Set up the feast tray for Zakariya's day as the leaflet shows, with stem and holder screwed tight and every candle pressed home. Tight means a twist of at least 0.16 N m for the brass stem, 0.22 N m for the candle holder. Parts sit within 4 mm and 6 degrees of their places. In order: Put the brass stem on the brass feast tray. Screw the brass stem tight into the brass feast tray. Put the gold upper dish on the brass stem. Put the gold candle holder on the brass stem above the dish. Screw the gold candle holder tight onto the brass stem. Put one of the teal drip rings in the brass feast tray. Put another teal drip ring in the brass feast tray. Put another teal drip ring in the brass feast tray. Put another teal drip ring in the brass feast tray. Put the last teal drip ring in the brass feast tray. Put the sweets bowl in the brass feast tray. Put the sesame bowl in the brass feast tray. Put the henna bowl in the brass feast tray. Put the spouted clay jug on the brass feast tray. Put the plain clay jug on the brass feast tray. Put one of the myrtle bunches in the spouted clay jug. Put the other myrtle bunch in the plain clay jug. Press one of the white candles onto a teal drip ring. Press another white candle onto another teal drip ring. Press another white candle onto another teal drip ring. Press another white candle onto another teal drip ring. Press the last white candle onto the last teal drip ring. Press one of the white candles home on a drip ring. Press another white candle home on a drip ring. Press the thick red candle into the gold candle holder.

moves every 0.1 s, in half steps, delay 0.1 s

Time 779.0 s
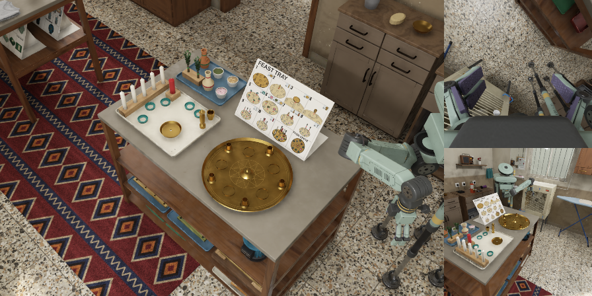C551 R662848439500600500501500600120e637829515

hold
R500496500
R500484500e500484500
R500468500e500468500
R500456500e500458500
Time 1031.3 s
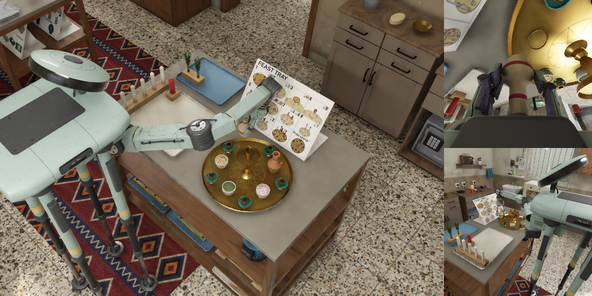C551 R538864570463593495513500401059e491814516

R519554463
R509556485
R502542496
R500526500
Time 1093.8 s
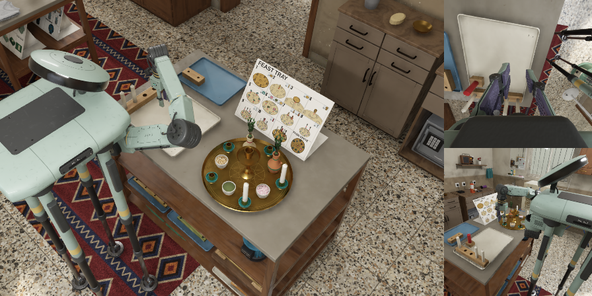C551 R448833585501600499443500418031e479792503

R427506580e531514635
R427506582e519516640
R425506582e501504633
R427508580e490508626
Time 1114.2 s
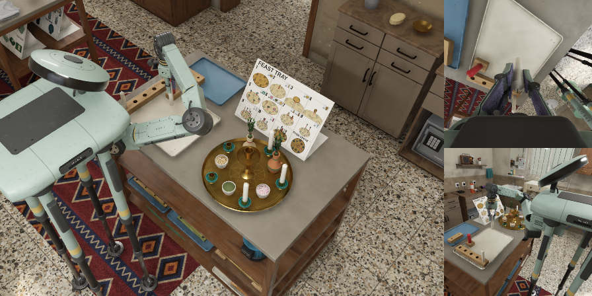C551 R456832599500600501476501403018e488802520

R550510404e462504379
R552510402e448498379
R552510402e437496383
R552510404e436504397
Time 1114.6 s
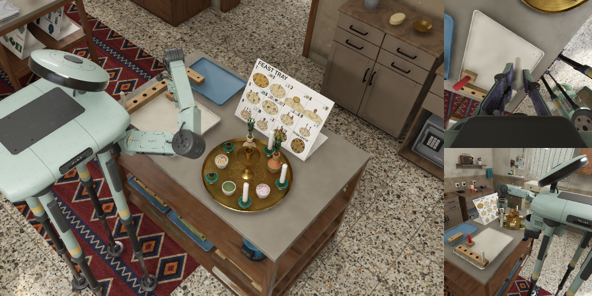C551 R466834578500600500476500403018e479802493

R552510408e435508408
R554512406e431508416
R556512406e424498424
R555514410e433504436
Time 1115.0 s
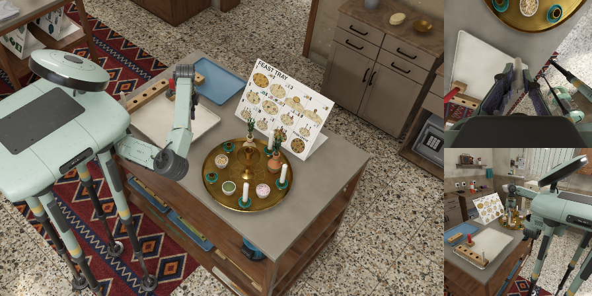C551 R477837557499600500476500403018e465804472

R558516408e432500446
R555520410e439504455
R555522410e441498463
R553528420e454506470
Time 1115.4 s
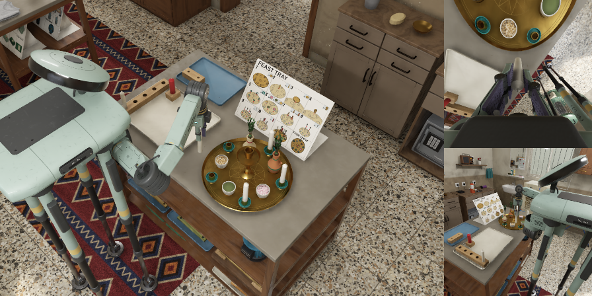C551 R489840537499600500476500403018e450805460

R546536431e472520476
R534544453
R518548477
R507546493
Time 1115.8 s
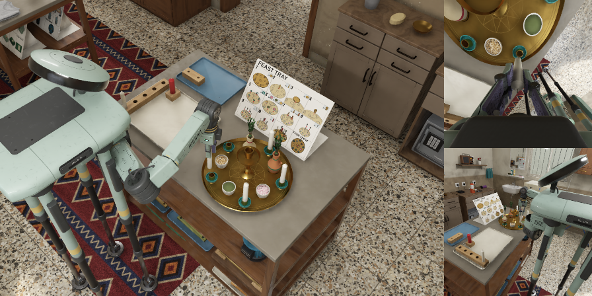C551 R499848522499600500475500403018e444808455

R500534500
R500520500
R500508502
hold
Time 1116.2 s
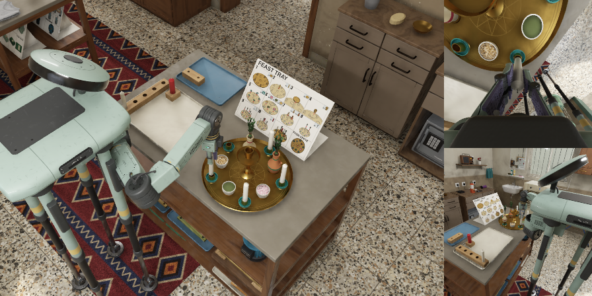C551 R500855521500600500476500403018e444812453

hold
R500500500
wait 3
R502502500
R502506500
R502510500
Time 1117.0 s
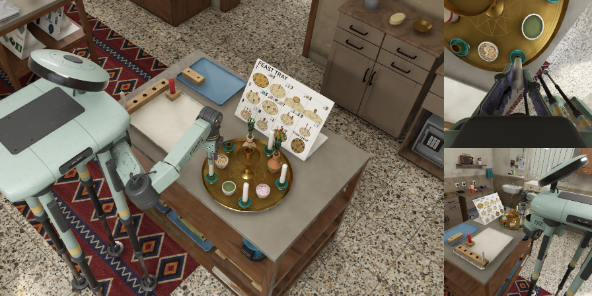C551 R500856522500600500476500403018e444813453

R500512500
R500512500
R500510500
R500510500
